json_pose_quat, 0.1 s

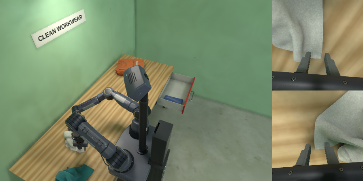R 601 -37 833, 0 7 -100, 5 100 7, 32. L 455 130 833, 6 3 -100, -91 -40 -6, 33. Base. Camera -269 627 2184, 31 -67 -68, -91 -41 -1
{"right": {"position": [0.601, -0.037, 0.833], "rotation": [0.001, -0.025, -0.999, -0.034], "gripper": 0.032}, "left": {"position": [0.455, 0.130, 0.833], "rotation": [0.027, -0.837, 0.546, -0.018], "gripper": 0.033}, "base": [0.000, 0.000, 0.000]}

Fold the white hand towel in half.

{"right": {"position": [0.601, -0.037, 0.816], "rotation": [0.001, -0.025, -0.999, -0.035]}, "left": {"position": [0.454, 0.129, 0.816], "rotation": [0.027, -0.839, 0.543, -0.018]}}
